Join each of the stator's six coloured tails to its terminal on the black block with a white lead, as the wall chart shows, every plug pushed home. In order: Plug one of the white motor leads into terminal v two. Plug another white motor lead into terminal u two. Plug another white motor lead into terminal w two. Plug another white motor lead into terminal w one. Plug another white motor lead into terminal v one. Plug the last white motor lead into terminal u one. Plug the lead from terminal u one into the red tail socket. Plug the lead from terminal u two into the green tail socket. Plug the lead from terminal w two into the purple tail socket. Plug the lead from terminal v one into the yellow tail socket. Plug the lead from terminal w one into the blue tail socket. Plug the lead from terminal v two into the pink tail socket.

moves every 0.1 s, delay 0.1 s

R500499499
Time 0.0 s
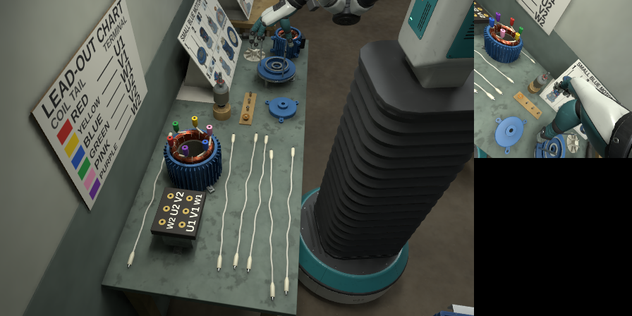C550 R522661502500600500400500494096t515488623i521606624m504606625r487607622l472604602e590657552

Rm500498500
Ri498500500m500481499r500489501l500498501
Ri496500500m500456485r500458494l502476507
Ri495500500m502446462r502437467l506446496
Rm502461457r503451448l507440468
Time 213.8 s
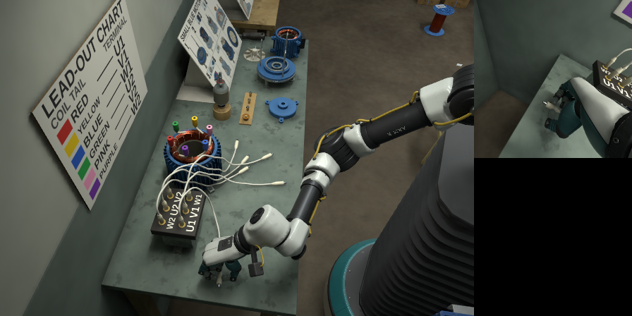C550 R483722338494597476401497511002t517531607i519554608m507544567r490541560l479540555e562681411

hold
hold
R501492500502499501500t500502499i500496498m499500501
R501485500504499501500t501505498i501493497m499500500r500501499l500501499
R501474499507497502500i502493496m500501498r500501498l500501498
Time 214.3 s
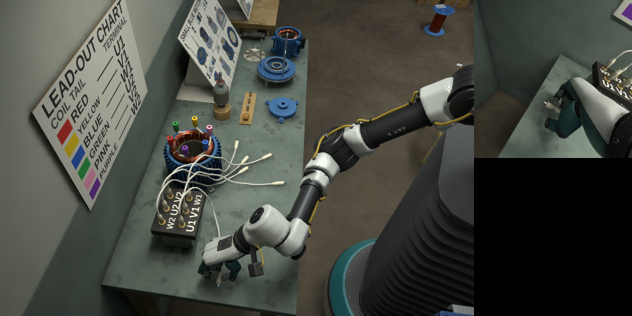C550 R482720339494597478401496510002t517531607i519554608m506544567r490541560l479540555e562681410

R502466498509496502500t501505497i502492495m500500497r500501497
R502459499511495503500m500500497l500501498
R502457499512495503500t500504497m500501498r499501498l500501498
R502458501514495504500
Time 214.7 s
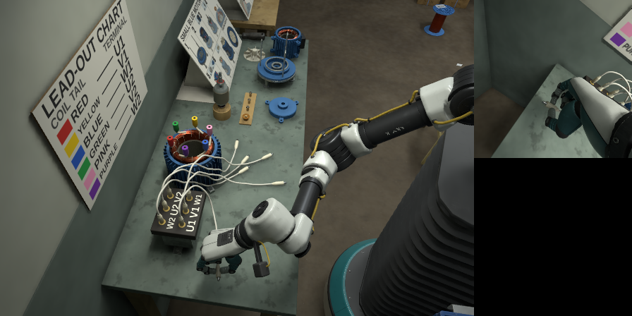C550 R483707339491599490400492504001t518533607i521554608m506544564r490542557l478541552e559678408

R501461502515494504500t500505497i500490494m500501499
R500463502516493504500t500504497i499491495
R499466502516493504500
R498468502517493504500
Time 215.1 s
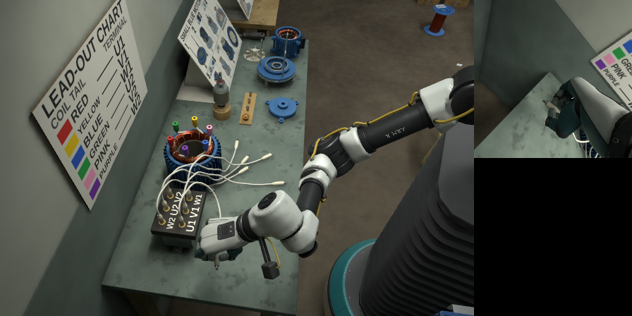C550 R482693340486599509401487493001t518533607i519554609m506545563r490543556l478542551e556676402

R497469503517493505500
R498469504517493505500
R498469504517493505500
R498469504517493505500
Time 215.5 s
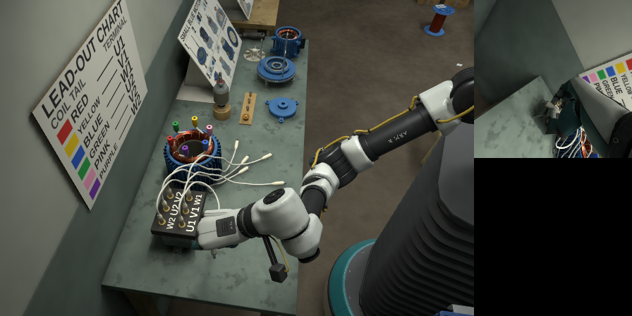C550 R480680342478593529403484480001t518533607i519554609m506545563r490543556l478542551e555676393

R498469504517493505500
R498468505517493504500
R499468504517494504500
R498468505517493505500
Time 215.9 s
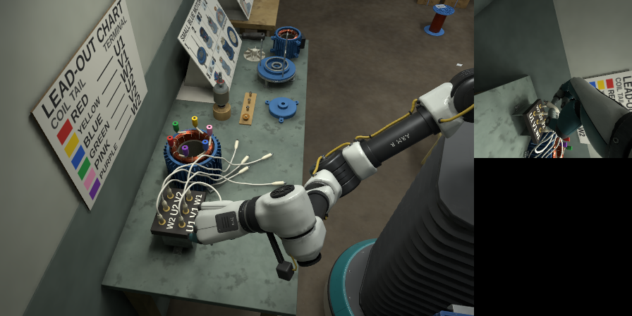C550 R479669344470583547407484468001t518533607i519554609m506545563r490543556l478542551e555675385

R496468506517493505500
R492469508517493505500
R488470510517493505500
R485470513517493505500
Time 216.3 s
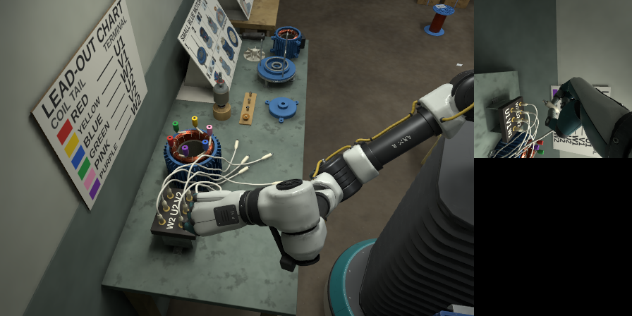C550 R476656347460568561411487456001t518533607i519554609m506545563r490543556l478542551e554672380

R482469515517493505500
R481470516516493505500t500505496i502489493
R481471516516493504500t500507496i503488492
R483473515515494504500t500508495i502487491
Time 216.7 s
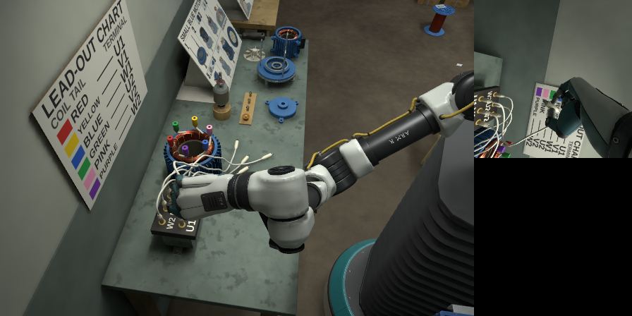C550 R467644353449550571417493445001t518533607i520554609m506545563r490543556l478542551e550668381

R485476514513494504500t500509494i502486490
R490482510510496503500t501511494i504485490
R495488507506497502500t501509495i503486490
R499493503t500505497i502490493m500500499r500501499
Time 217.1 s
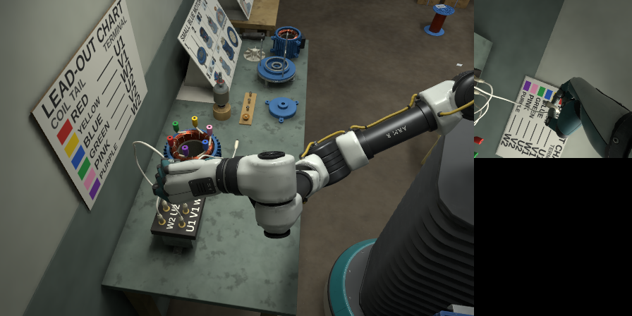C550 R461636358443536574421500439001t518534606i519554609m506545563r490543556l478542551e547664385

R501496501501499501500t500503498i502491494
hold
hold
hold
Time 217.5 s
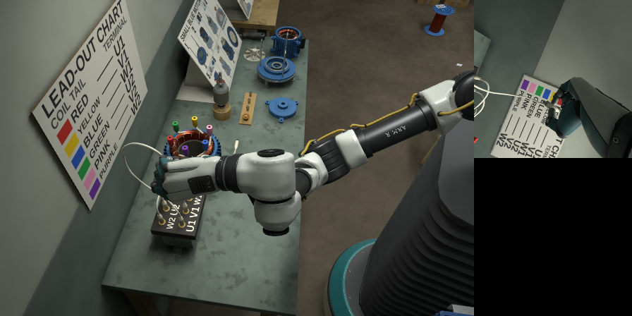C550 R461635359442534574421500438001t518533607i519554609m506545562r490544556l478542551e547663386

hold
R502498501
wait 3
R502498499
R503498498 B500500499
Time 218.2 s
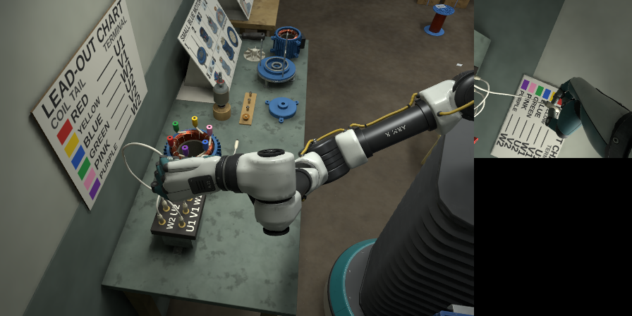C550 R461635359442534574421500438001t518533607i519554609m506545562r490544556l478542551e547663387

R503498496 B500500497
R503497493500499500500 B500499495
R503497491 B500499494
R503498488500498500500 B499499492
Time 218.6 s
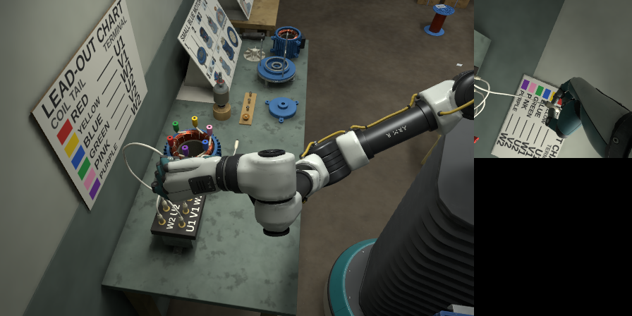C550 R461635359442534574421500438001t518533607i519554609m506545562r490544556l478542551e547664385

R504498486500498500500 B499499491
R505497484500498500500 B500499490
R506498481500497500500 B500499488
R506499478500497500500 B499499486
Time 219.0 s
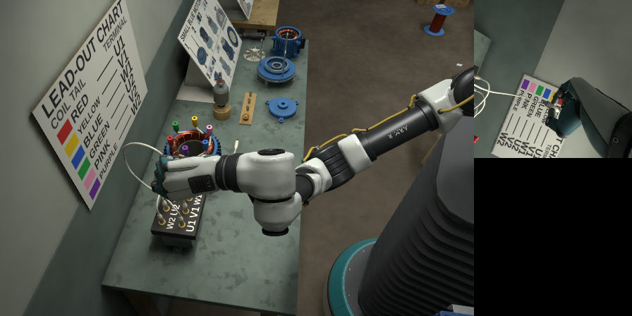C550 R461635359442534574421500439001t518533607i519554609m506545562r490544556l478542551e548665382

R506498477500497501500 B499498485
R506497476500496501500 B499498484
R506498474500496500500 B499498483
R507498471500496500500 B499498482
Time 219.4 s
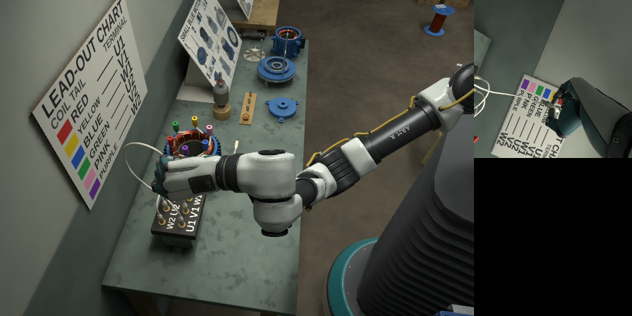C550 R461635359442534574421500438001t518533607i519554609m506545562r490544556l478542551e551666379

R508498469500496500500 B499498481
R508498468500495500500 B499498480
R508498467500495501500 B499498479
R508498466500495501500 B499497479
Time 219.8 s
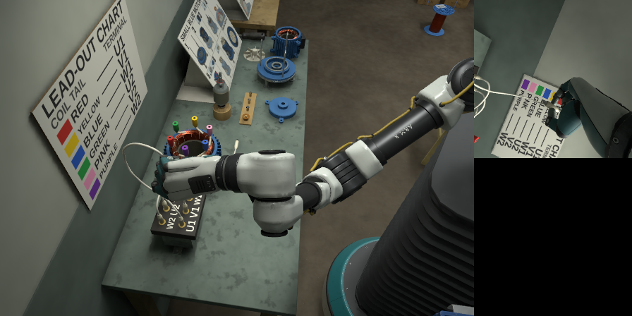C550 R461635359442534574421500438001t518533607i519554609m506545562r490544556l478542551e554666376

R508498465500495500500 B499497478
R509498464500495500500 B499497477
R509498462500494500500 B499498476
R510498461499494500500 B499498475
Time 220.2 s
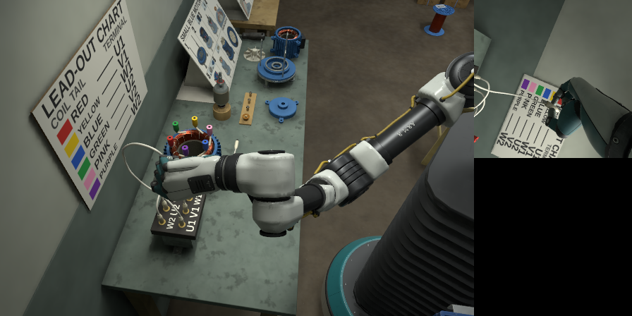C550 R461635359442534574421500438001t518533607i519554609m506545562r490544556l478542551e556665374

R510497461499494500500 B499497476
R509498461500494500500 B499497476
R508499461500495500500 B499497475
R509498461500495501500 B499497475
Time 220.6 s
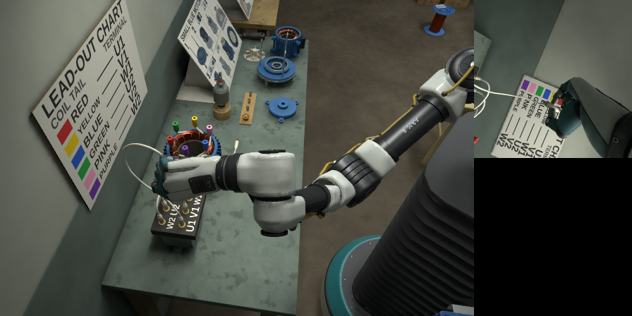C550 R461635359442534574422500438001t518533607i519554609m506545562r490544556l478542551e559663372

R510498460500494501500 B499497475
R510498461500494500500 B499498475
R510498462500494500500 B499498476
R509497462500495500500 B498497476
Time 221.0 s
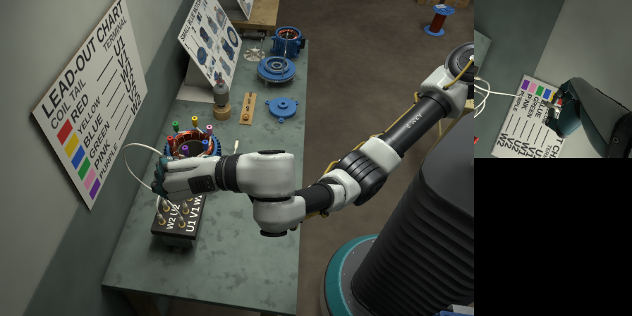C550 R461635359442534574421500438001t518533607i519554609m506545562r490544556l478542551e562660372

R509498462500495500500 B498497477
R508498465500495500500 B499497478
R508498464500495501500 B499498478
R508498466500495501500 B499498479
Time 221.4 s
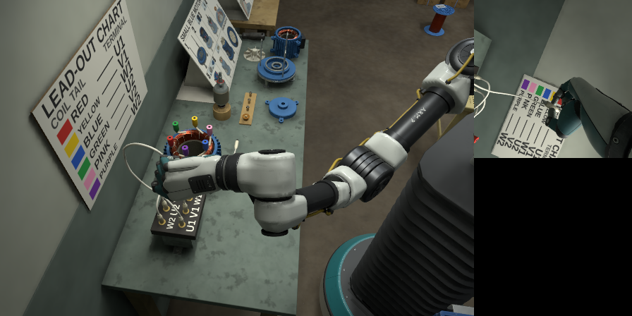C550 R461635359442534574421500438001t518533607i519554609m506545562r490544556l478542551e564657372

R509498467500495500500 B499498480
R508497469499495500500 B499498480
R507498471500496500500 B499498481
R507498472500496500500 B500498483
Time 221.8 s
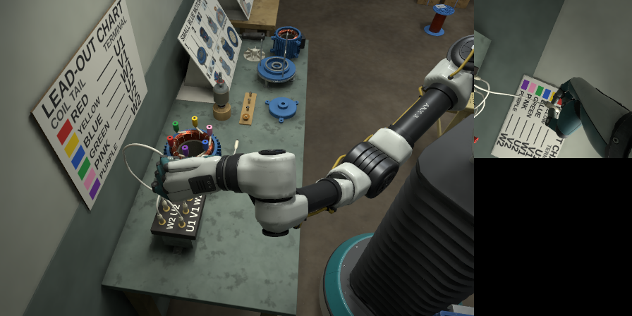C550 R461635359442534574421500438001t518533607i519554609m506545562r490544556l478542551e566654373

R506498474500496500500 B500498484
R506499475500496500500 B499498485
R506499478500497500500 B499498486
R506497481500497501500 B499499488
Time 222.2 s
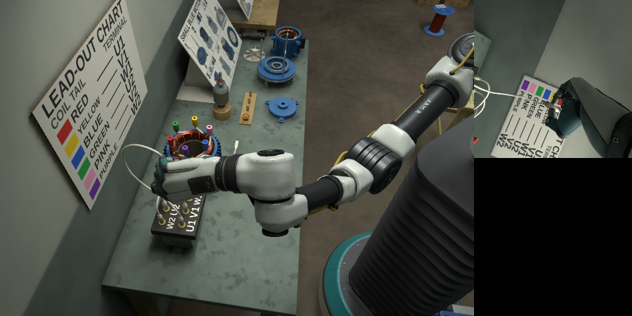C550 R461635358442534574422500438001t518533607i519554609m506545562r490544556l478542551e567651374

R505497483 B500499489
R505498484500498500500 B500499491
R504498486500498500500 B500499492
R503499490500498500500 B499499493
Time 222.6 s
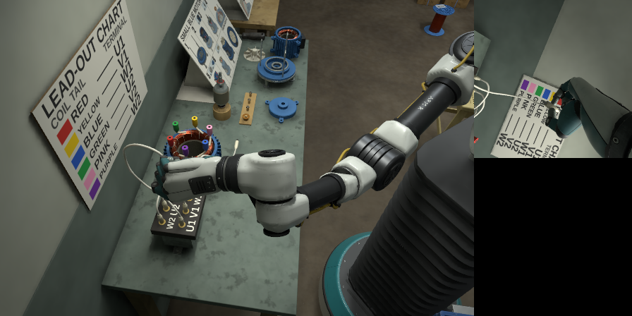C550 R461635358442534574421500438001t518533607i519554609m506545562r490544556l478542551e568649374

R503498492 B499499495
R503498495 B500500497
R503497496
hold
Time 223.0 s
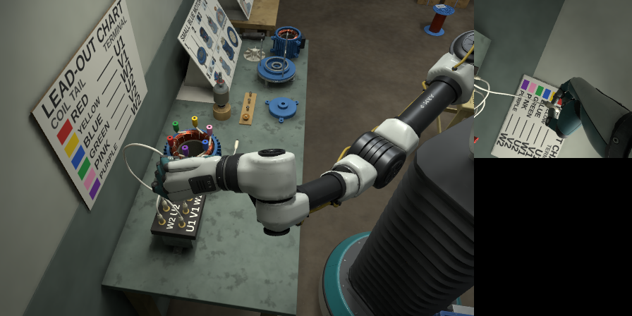C550 R461635359442534574421500438001t518533607i519554609m506545562r490544556l478542551e569648375

hold
hold
hold
hold
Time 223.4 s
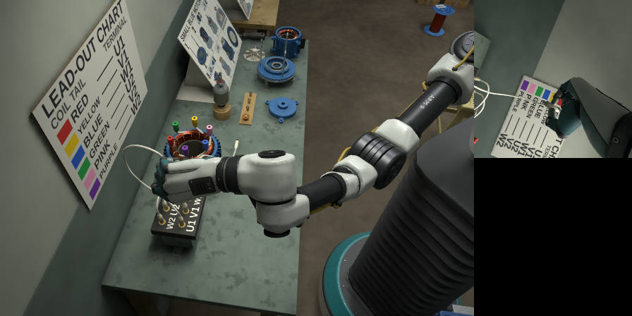C550 R461635358442534574421500438001t518533607i519554609m506545562r490544556l478542551e569648374

hold
R502500505500499500500
R503501511500497501500
R504503521501495501500
R505504528501493501500
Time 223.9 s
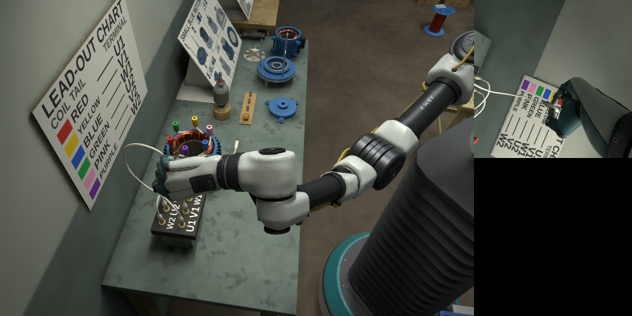C550 R461636360440534573423500437001t518533607i519554609m506545562r490544556l478542551e569651375

R506506535501492501500
R507507537501492502500
R507508539502492502500
R506508538502491502500
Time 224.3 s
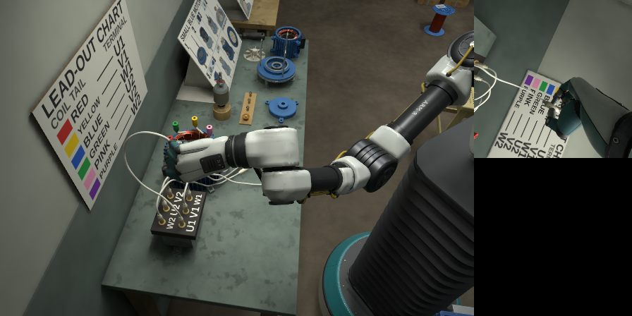C550 R463638372433532567430499429001t518533607i519554609m506545562r490544556l478542551e571664383

R505507539502491501500
R504507538501491501500
R501508536501492502500t499502498i502490493
R498511533501492502500
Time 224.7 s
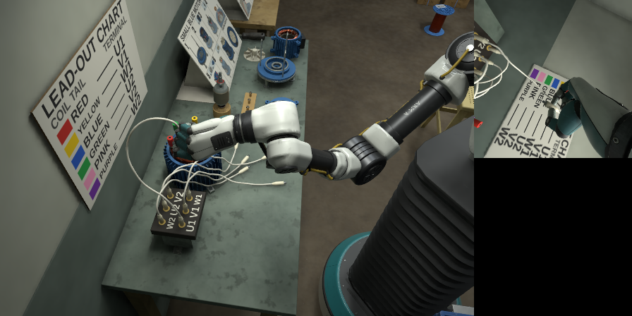C550 R464642388424529558439500421001t518533607i519554609m506545562r490544556l478542551e572675397

R494514531501493501500
R490517530501493501500
R487519529501493501500
R486520530501493501500
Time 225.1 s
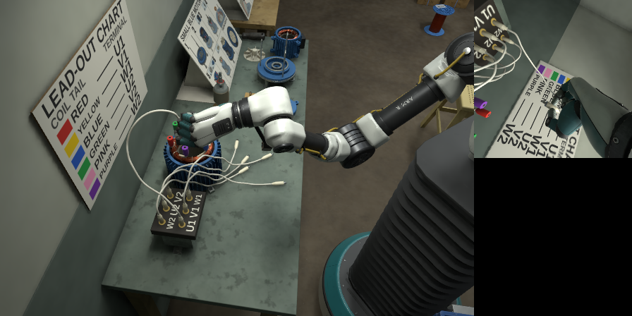C550 R461648400418527550448500415001t517533607i519554608m506545562r490544556l478542551e571680415

R486520529501493501500
R486520528501494501500
R486520527500494501500
R485520526500495501500
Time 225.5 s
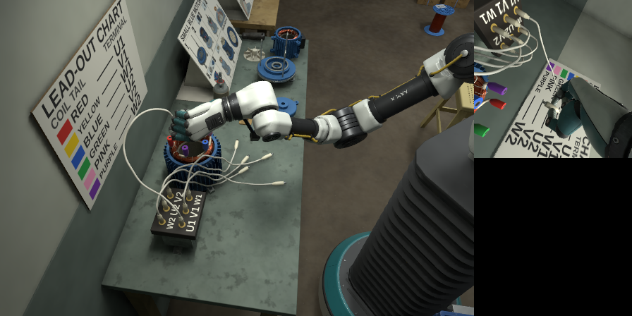C550 R455656410414525544455500411001t517533607i519554608m506545562r490544556l478542551e571681432

R485519523501496501500
R486517519
R490511512500499501500
R494506507
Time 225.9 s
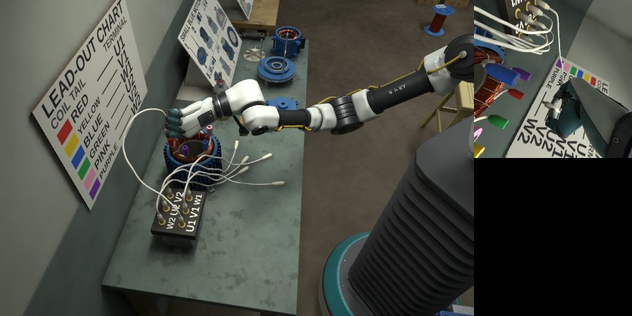C550 R448665421411524538461501408001t517533607i519554608m506545562r490544556l478542551e571679442

R498501503
hold
hold
hold
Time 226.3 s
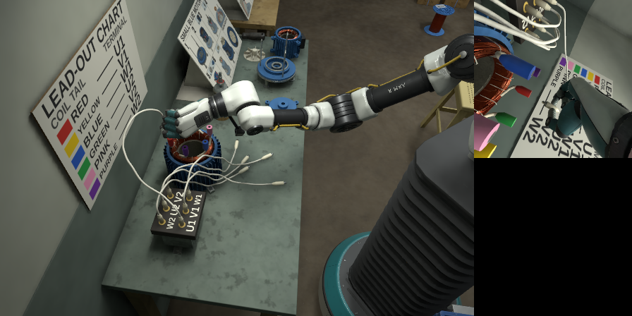C550 R446667423411524538461500408001t517533607i519554608m506545562r490544556l478542551e571678442

R502499499
R502501499500500502500
R503504499500500503500
R503506499500500505500
R503507499500500506500
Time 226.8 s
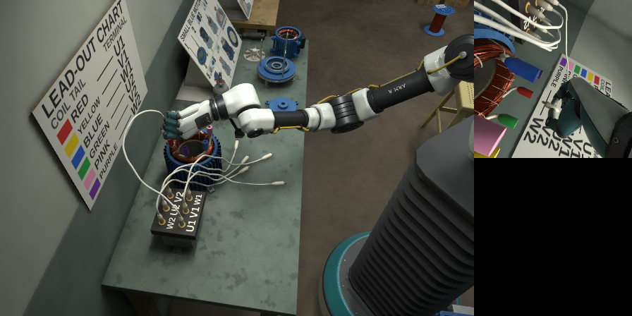C550 R446669423410521538461499408001t517533607i519554608m506545562r490544556l478542551e572679442

R503508499500500506500
R502508499501500505500
R502507499501500505500
R502504499
